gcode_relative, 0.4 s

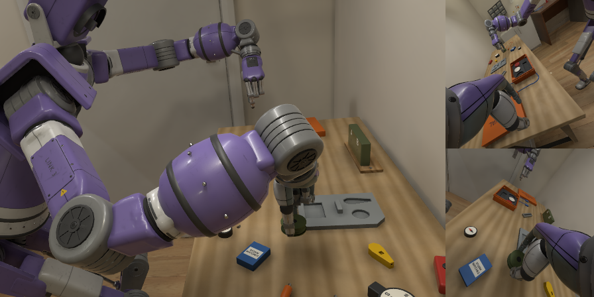R 490 -403 63, 0 0 -100, 47 88 0, 25, tips 15 19 124, 15 72 125, 6 45 63, -10 42 56. L 585 190 92, 0 0 -100, 15 99 0, 22, tips 16 -21 125, 15 -72 126, 7 -43 74, -10 -40 66. Base. Camera 307 -918 451, 14 90 -41, 97 -20 -11

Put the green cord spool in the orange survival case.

T1 G91 G1 X6.1 Y61.6 Z14.7 A0.1 B-0.2 C10.4 S9.3
